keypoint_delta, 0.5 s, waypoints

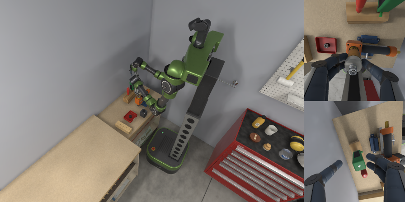R -101 1204 1377, 0 100 0, 71 0 -70, 57, tips 0 -38 145, 12 36 146, -12 37 147. L -33 1244 1175, 0 100 0, 58 0 82, 30, tips 0 24 145, 12 -23 146, -12 -23 146. Base. Camera 2218, 6 76 65, 100 -8 0

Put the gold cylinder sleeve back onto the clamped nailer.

R500500500496500503503500497t500500500i500500500m500501500 L500511499491501488508501512t500489497i500508497m500510497 B500500500
